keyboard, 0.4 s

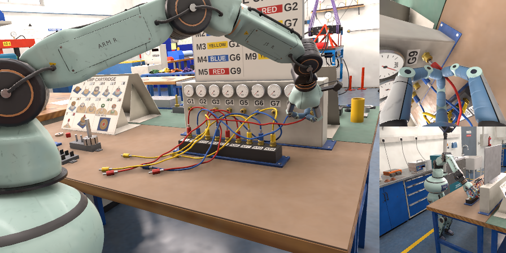R 353 254 962, 22 79 57, -51 59 -62, 3, tips 0 -9 131, 9 1 135, -10 1 135. Base. Camera 1179, -2 25 97, 100 9 0

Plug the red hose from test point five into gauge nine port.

> d2 f1 w6 x3
